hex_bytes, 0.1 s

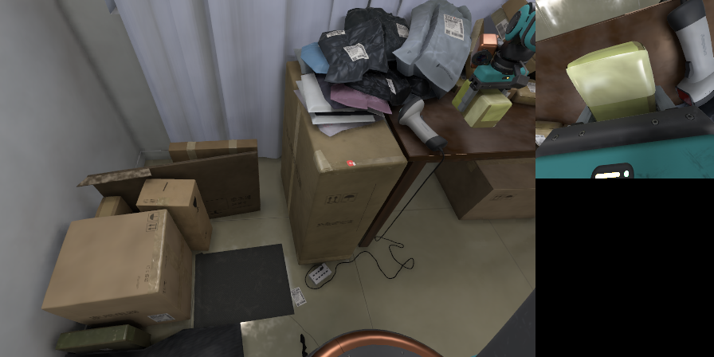R 609 500 653, 0 100 0, -100 0 -5, 70. Camera 1335, -1 79 61, 100 1 0

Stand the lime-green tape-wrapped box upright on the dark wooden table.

80080180080080080074E
